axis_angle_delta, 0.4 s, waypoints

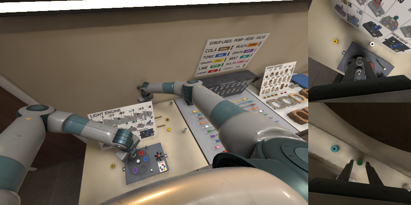R 720 -113 48, 11 4 -99, 33 -94 0, 48. L 325 57 118, 0 0 -100, 64 -77 0, 28. Base. Camera 132 -22 810, 62 -18 -76, -28 -96 0

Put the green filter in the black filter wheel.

right position: -0.1 0.2 -0.1; rotation: 0.24 -0.95 -0.18 0.2
left position: 0.0 0.1 0.0; gripper: 2.0
base: 0.0 0.0 0.0
